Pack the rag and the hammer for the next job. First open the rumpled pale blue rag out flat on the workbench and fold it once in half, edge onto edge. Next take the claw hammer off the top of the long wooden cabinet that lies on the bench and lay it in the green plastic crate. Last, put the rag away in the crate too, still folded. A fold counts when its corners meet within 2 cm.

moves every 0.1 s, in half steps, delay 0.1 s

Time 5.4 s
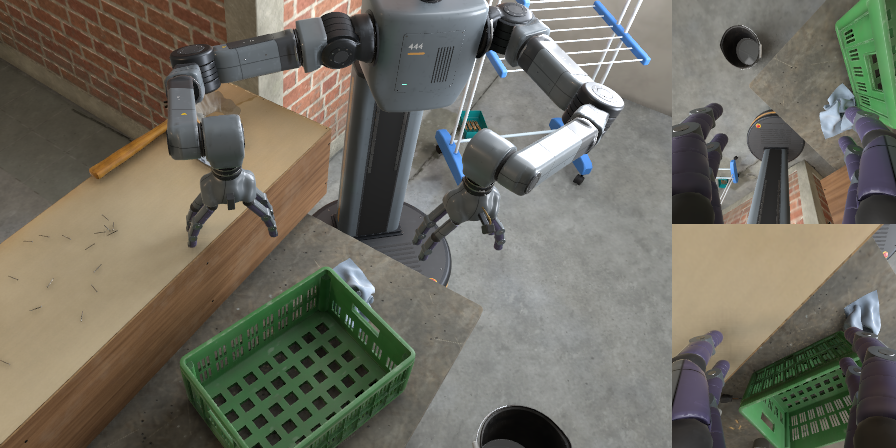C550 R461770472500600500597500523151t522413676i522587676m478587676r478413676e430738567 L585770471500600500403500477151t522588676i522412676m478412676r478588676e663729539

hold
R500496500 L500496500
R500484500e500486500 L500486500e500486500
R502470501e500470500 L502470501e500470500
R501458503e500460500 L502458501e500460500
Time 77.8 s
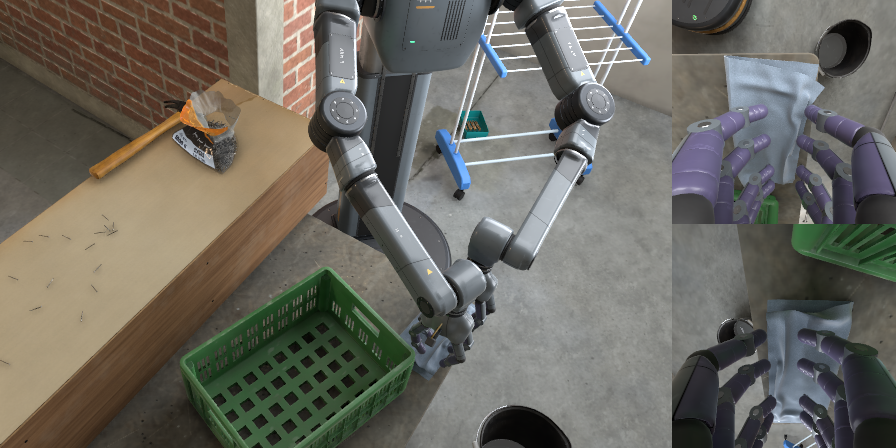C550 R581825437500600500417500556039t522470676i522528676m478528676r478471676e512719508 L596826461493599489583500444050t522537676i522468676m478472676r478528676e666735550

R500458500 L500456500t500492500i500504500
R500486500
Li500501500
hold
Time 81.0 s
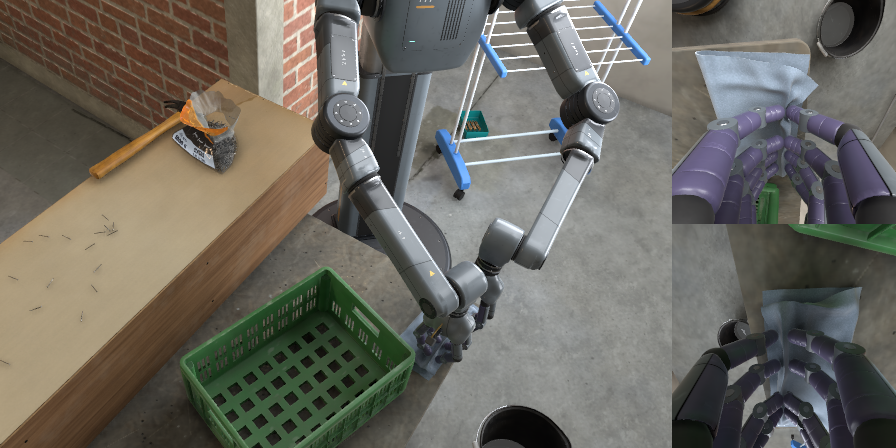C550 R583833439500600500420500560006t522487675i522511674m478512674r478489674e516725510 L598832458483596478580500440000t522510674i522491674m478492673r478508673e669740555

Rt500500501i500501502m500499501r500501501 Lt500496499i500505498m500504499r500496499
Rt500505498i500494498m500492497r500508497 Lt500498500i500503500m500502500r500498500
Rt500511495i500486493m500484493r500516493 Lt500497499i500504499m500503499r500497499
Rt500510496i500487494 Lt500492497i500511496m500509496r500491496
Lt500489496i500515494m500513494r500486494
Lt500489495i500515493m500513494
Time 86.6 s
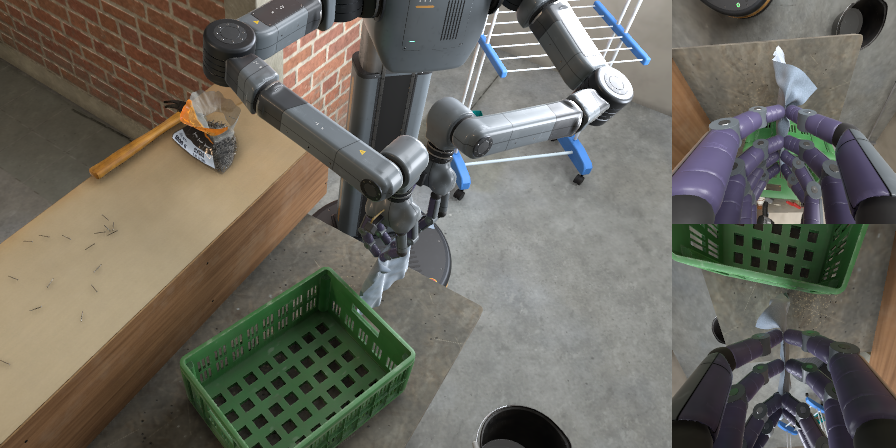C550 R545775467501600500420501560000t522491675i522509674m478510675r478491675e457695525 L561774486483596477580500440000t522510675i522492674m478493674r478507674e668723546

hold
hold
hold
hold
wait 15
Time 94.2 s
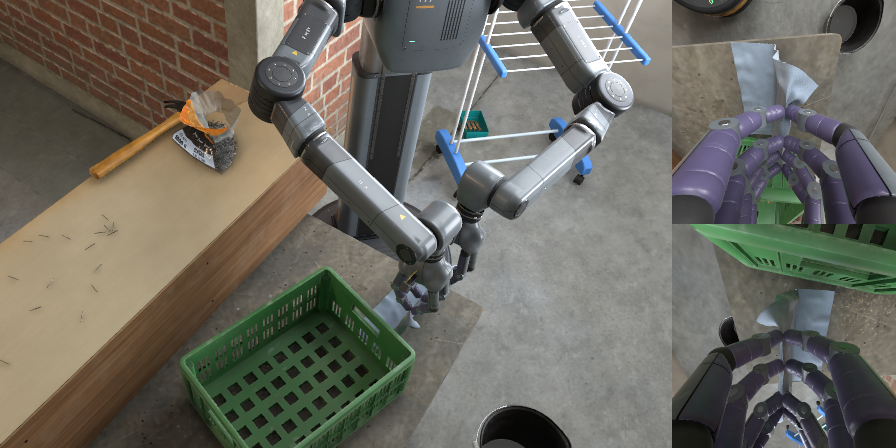C550 R569806449502600498420503560000t522491675i522509674m478510675r478491675e488708510 L584804467483596478580500440000t522510675i522492674m478493674r478507674e674733554

R547552470 L545550469
R547550470495500496500 L545550469
R549550469 L547552470
R547548470 L547548470
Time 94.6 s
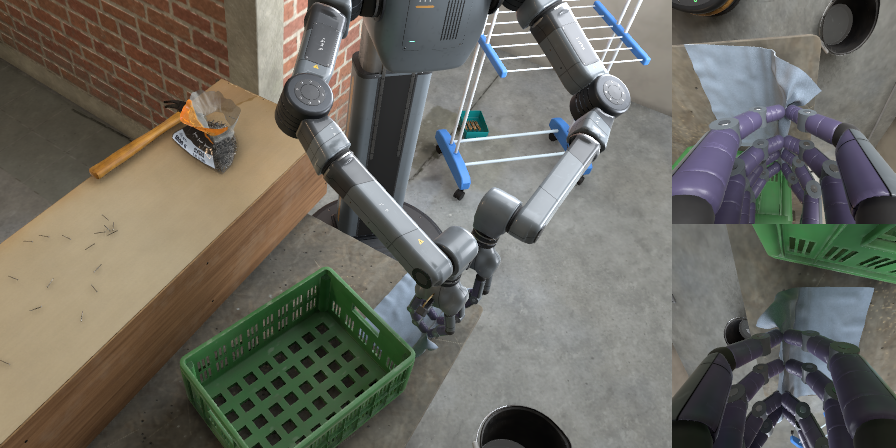C550 R579817443504600496420505560000t522491675i522509674m478510675r478491675e502716508 L594816460483596478580500440000t522510675i522492674m478493674r478507674e673736555

R547544470496500499500 L546542472
R544538471 L543536475
R543534475496500499500 L541532474
R541526474 L541526474
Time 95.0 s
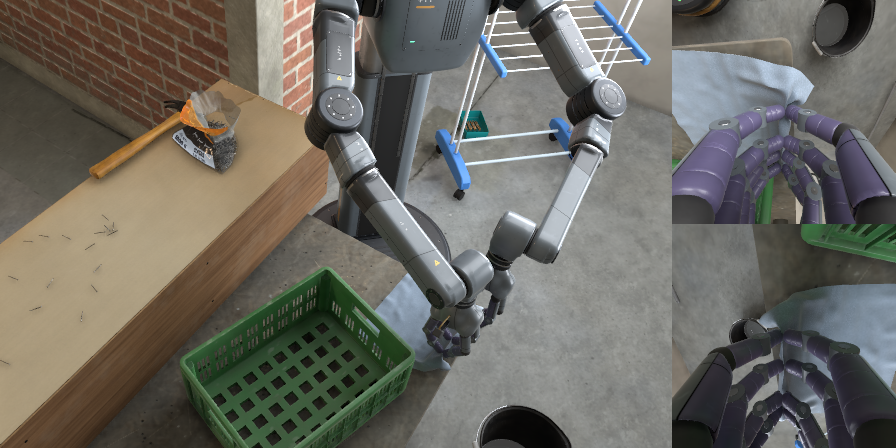C550 R589826436504600495420506560000t522491675i522509674m478510675r478491675e519723509 L604825454483596478580500440000t522510675i522492674m478493674r478507674e672738555

R538522478 L538522478
R524512485 L524512487
hold
hold
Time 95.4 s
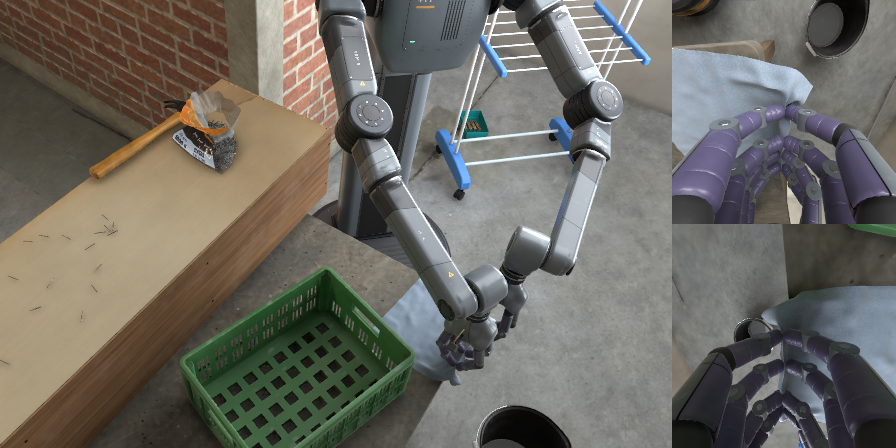C550 R595831432504600495420506560000t522491675i522509674m478510675r478491675e529726511 L610829450483596478580500440000t522510675i522492674m478493674r478507674e671739555

hold
hold
hold
hold
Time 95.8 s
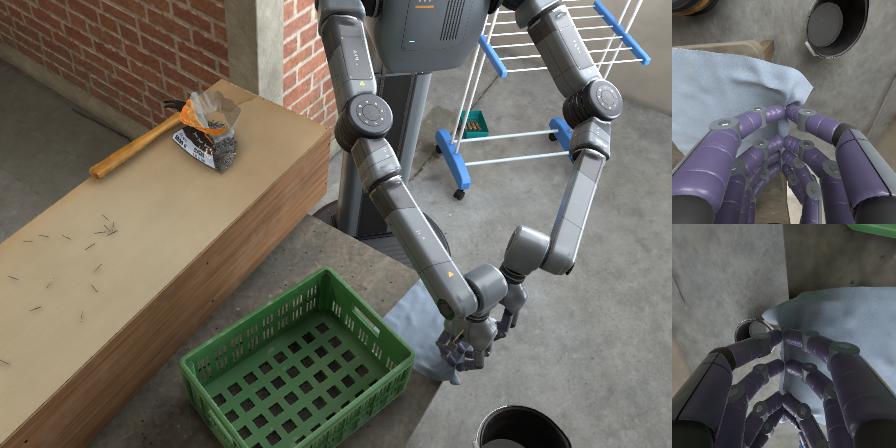C550 R595830432505600494420507560000t522491675i522509674m478510675r478491675e529725511 L610829450483596477580500440000t522510675i522492674m478493674r478507674e671739555

hold
hold
hold
hold
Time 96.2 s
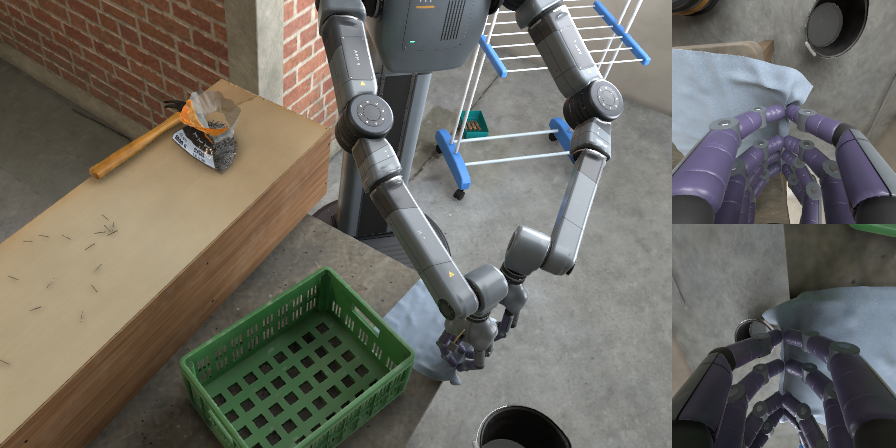C550 R595830432504600494420507560000t522491675i522509674m478510675r478491675e529725511 L610829450483596477580500440000t522510675i522492674m478493674r478507674e671739555

hold
hold
hold
hold
hold
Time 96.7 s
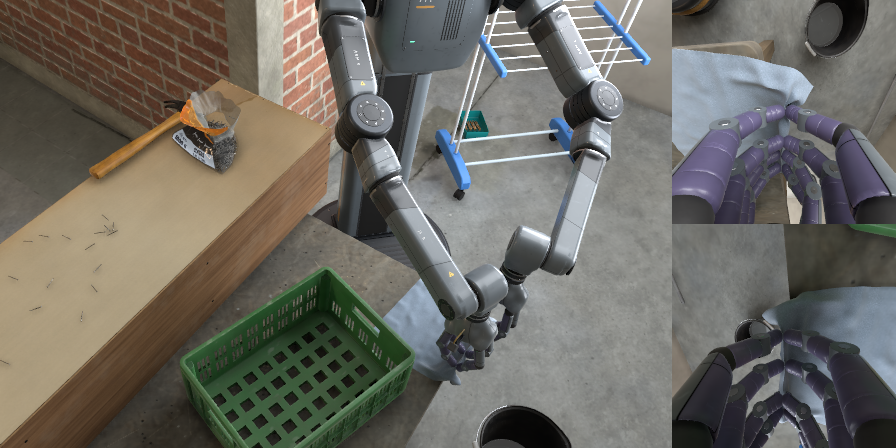C550 R595830432504600494420507560000t522491675i522509674m478510675r478491675e529725511 L610829450483596477580500440000t522510675i522492675m478493674r478507674e671739555

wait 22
Rt500509496i500487494m500485494r500515493
Rt500503498i500494497m500493497r500507497
Rt500496500i500504500m500502500r500496500
Rt500493501i500508502m500506501r500492501
Rt500493501i500509502m500507501r500491501
Rt500496501i500506502r500494501
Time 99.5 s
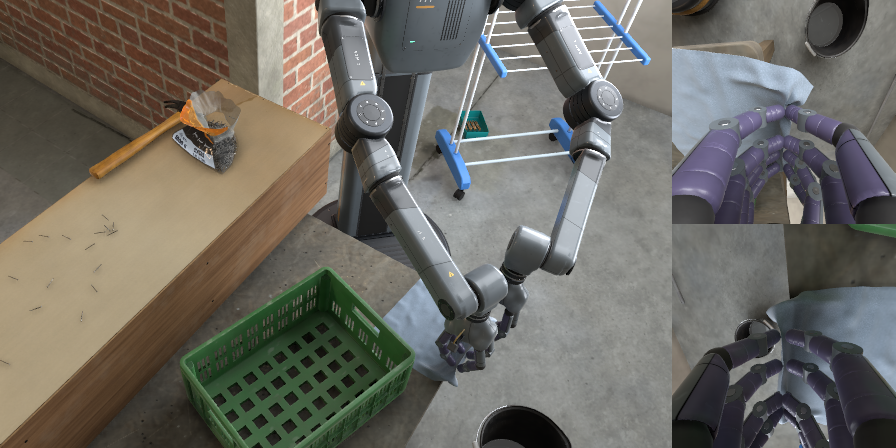C550 R595830432504600494420507560011t522484675i522515675m478515675r478485675e529725511 L610829450483596477580500440000t522510675i522492675m478493674r478507674e671739555

Rt500493501i500508501m500508501r500492501
Rt500493500i500507500m500507500r500493500
hold
Rt500498500
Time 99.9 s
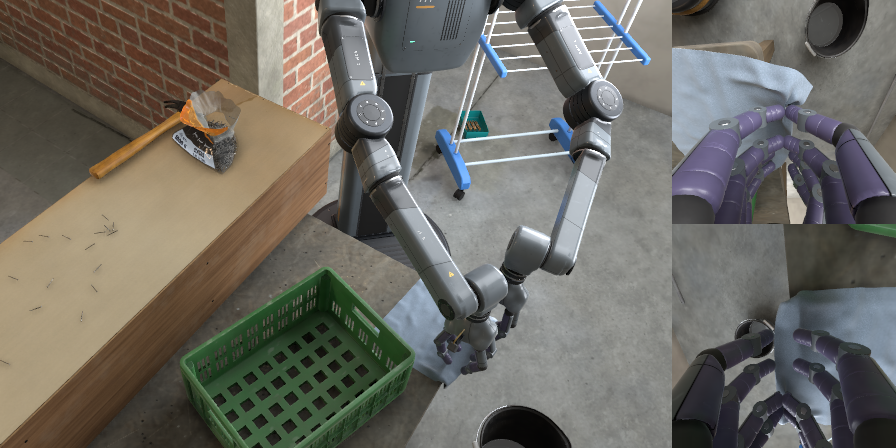C550 R595830432504600494420507560027t522477676i522523676m478522676r478477676e529725511 L610829450483596477580500440000t522510675i522492675m478493674r478507674e671739555

R497488503502504501500
R489462507507510505500
R481446510509516505500
R476452519507522505500
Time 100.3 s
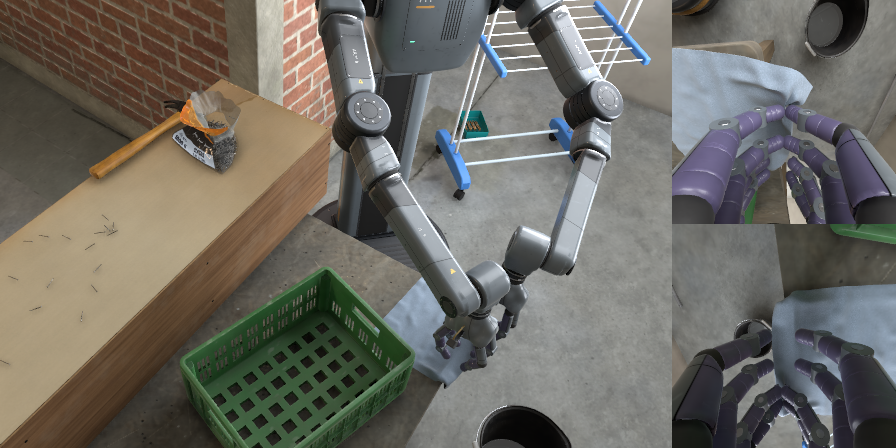C550 R593824433502600497424503565028t522476676i522524676m478523676r478476676e525722510 L610829450483596477580500440000t522510675i522491675m478493674r478507674e671739555

R469466527506528502500
R464478534504532501500
R459488536502536501500
R461490537503538499500
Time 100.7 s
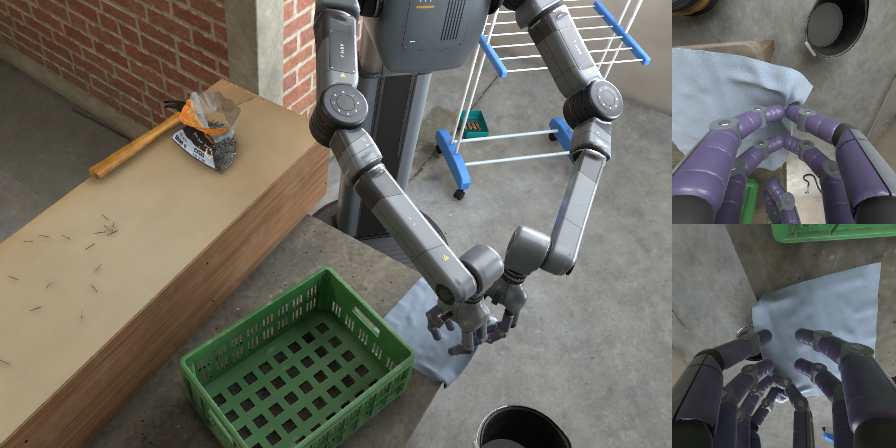C550 R587819440500600499439501579028t522476676i522524676m478523676r478476676e515718508 L610829450483596477580500440000t522510675i522491675m478493674r478507674e671739555

R461490537503538499500
R462492540502536501500e444482503
R464494540502536501500e450480503
R471494540502538501500
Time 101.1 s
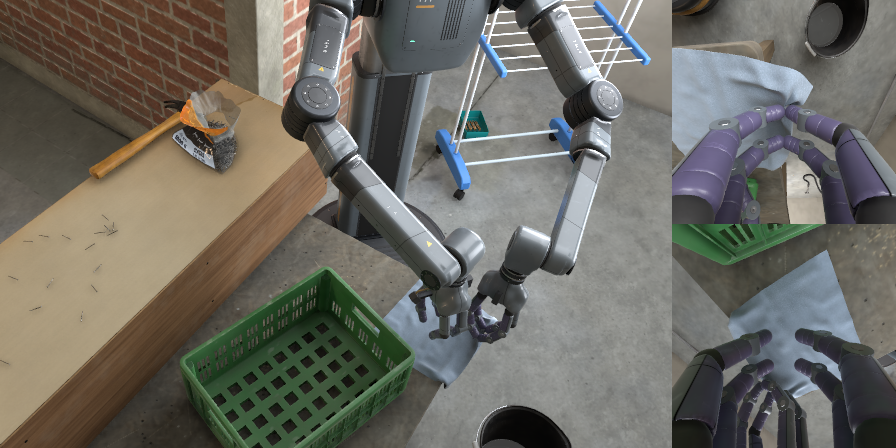C550 R578816449501600498467502594028t522476676i522524676m478523676r478476676e497713508 L610829450483596477580500440000t522510675i522491675m478493674r478507674e671738555

R478496543502538501500
R486498544503536499500
R493500544503536499500
R498502546502538501500
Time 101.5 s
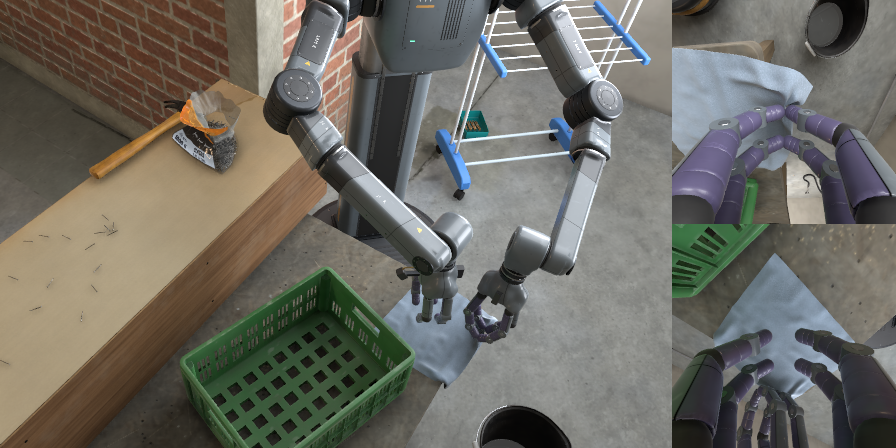C550 R574816459501600499495501600028t522476676i522524676m478523676r478476676e489711510 L610829450483596478580500440000t522510675i522491675m478493674r478507674e671738555

R506504549502538501500
R512506549502536501500
R517508548502536501500
R518508549502538501500
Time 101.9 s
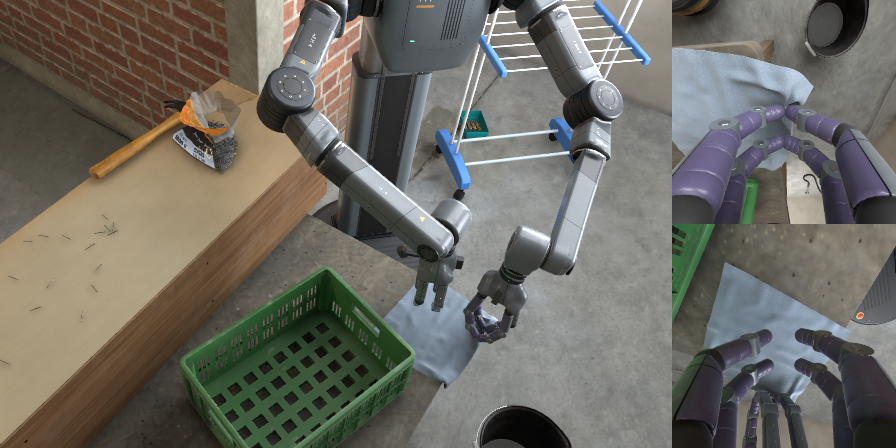C550 R577817470501600499524501597028t522476676i522524676m478523676r478476676e487711510 L610829450483596477580500440000t522510675i522491675m478493674r478507674e671738555

R520508552502538501500
R520508552500536500500
R518508551500536500500
R518508551502538501500
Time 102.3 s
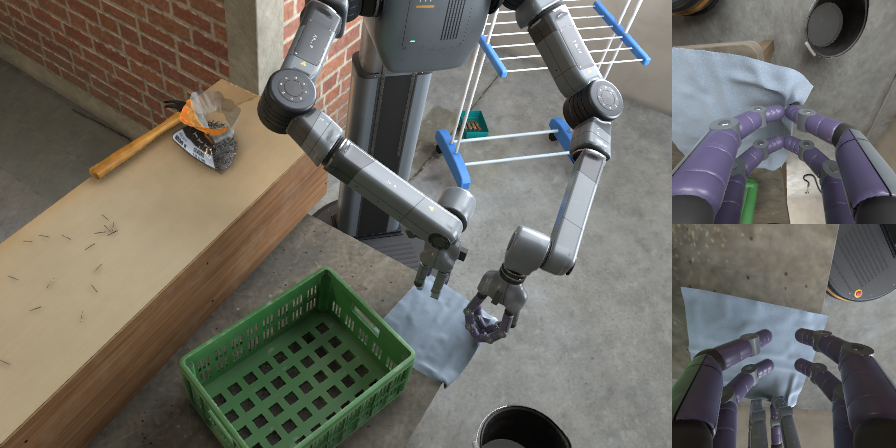C550 R581819481500600499550501586028t522476676i522524676m478523676r478476676e488712511 L610829450483596477580500440000t522510675i522491675m478493674r478507674e671738555

R515506541502530501500
R508502520500514500500
R502500505
hold
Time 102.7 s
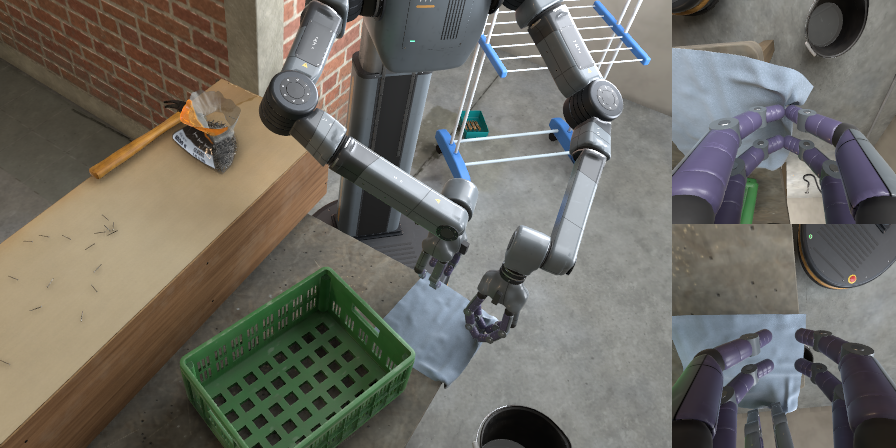C550 R583820486500600499562501579028t522477676i522524676m478523676r478476676e488713510 L610829450483596477580500440000t522510675i522491675m478493674r478507674e671738555

hold
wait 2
R503500499
hold
hold
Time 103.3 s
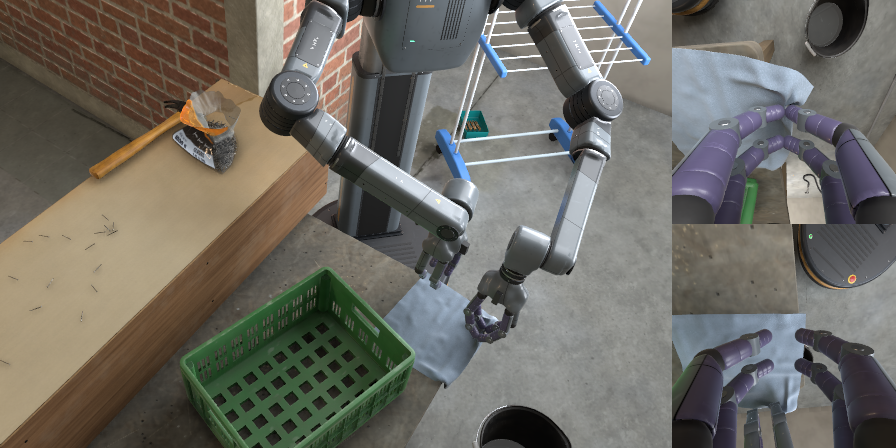C550 R583820486500600499561501579028t522477676i522524676m478523676r478476676e489713510 L610829450483596477580500440000t522510675i522491675m478493674r478507674e671738555

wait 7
R500526500e509506499
R503552499e515516499
R503552499
R500536500
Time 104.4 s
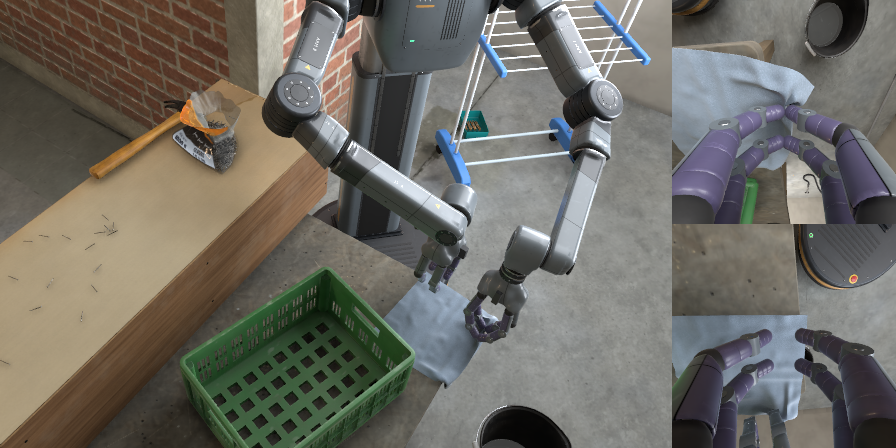C550 R584826486500600499561500579028t522477676i522524676m478523676r478476676e491715510 L610829450483596477580500440000t522510675i522491675m478493674r478507674e671739555

R500528500
R497524501
R497514501
hold
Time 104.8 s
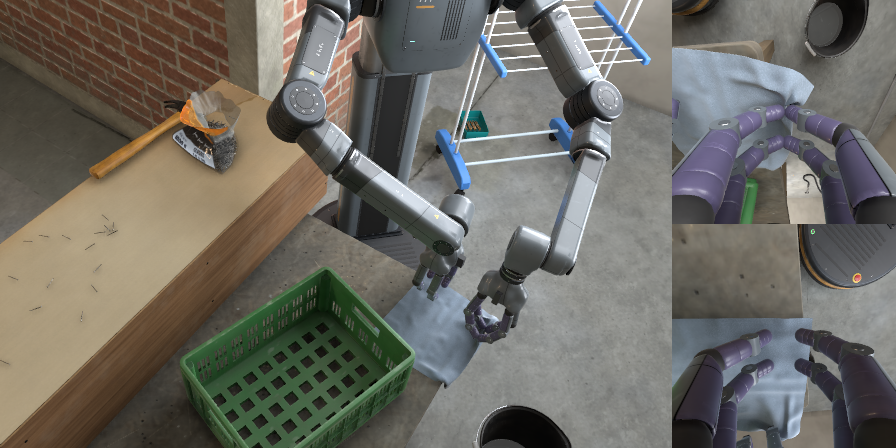C550 R583833486500600499561501579028t522477676i522524676m478523676r478476676e493719511 L610829450483596477580500440000t522510675i522491675m478493674r478507674e671739555

hold
R500500500
hold
R500502500
R500506500t500503500i500497500m500497500r500504500
Rt500503499i500496499m500496499r500504499
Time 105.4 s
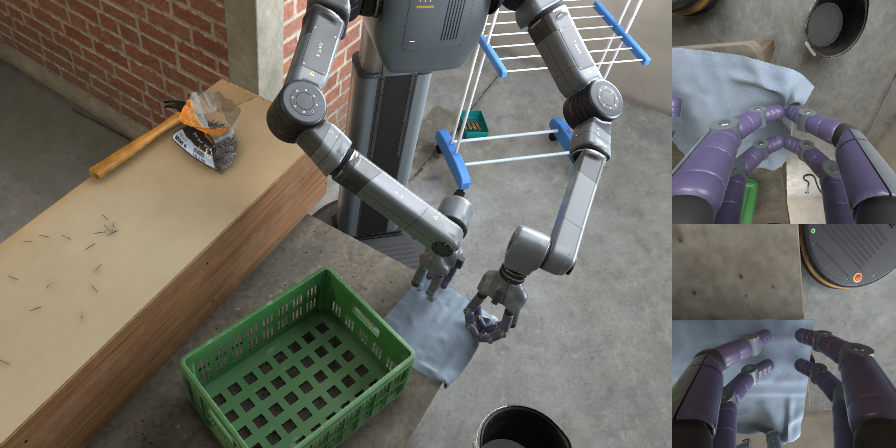C550 R584834486500600499561501579028t522477676i522524676m478523676r478476676e493719511 L610829450483596477580500440000t522510675i522491675m478493674r478507674e671739555

Rt500503500i500497500m500498500r500502500
R500500500t500504499i500495499m500496499r500504499
R500504500t500508498i500489497m500490497r500511497
R500506500t500512496i500483494m500483494r500517494
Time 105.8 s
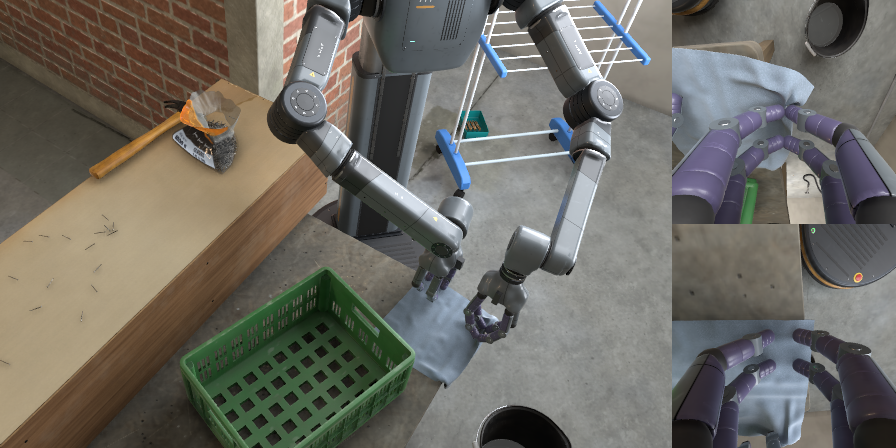C550 R584834486500600499561501579018t522481675i522518675m478519675r478481675e493719511 L610829450483596477580500440000t522510675i522491675m478493674r478507674e671739555

R500506500t500508497i500489496m500489496r500511496
R500506500t500502500i500497500m500497500r500503500
R499508502i500503502m500502502r500498502
R499508502t500497502i500505502m500503502r500497502
